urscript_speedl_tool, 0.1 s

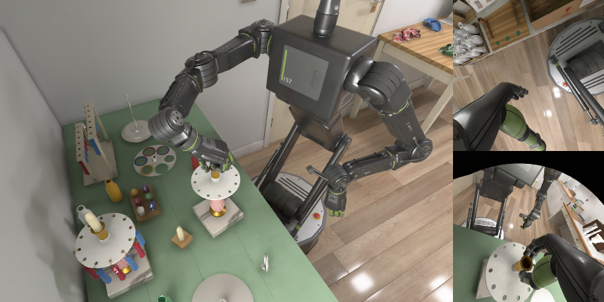R -40 602 504, 0 100 2, 99 0 16, 28, tips 15 24 124, 24 69 125, 6 66 125, -10 41 66, -22 39 60. L 439 932 616, 60 62 50, 31 -76 58, 96, tips 15 12 123, 21 -106 124, 4 -106 125, -13 -107 122, -28 -104 102. Base. Camera 1630, -1 73 69, 100 1 0

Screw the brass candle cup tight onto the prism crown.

speedl(in_tool([0.000, 0.000, 0.000, 0.00, 0.00, 0.00]), a=5) # right
rq_move(224) # right
set_thumb([-0.001, 0.039, -0.010]) # right
set_index([-0.009, -0.026, -0.017]) # right
set_middle([0.000, -0.026, -0.006]) # right
set_ring([0.001, -0.002, -0.018]) # right
set_little([0.007, 0.010, -0.021]) # right
speedl(in_tool([0.000, 0.000, 0.000, 0.00, 0.00, 0.00]), a=5) # left
rq_move(0) # left
set_thumb([0.000, 0.000, 0.000]) # left
set_index([0.000, 0.000, 0.000]) # left
set_middle([0.000, 0.000, 0.000]) # left
set_ring([0.000, 0.000, 0.000]) # left
set_little([0.000, 0.000, 0.000]) # left
set_base([0.000, 0.000, 0.00])
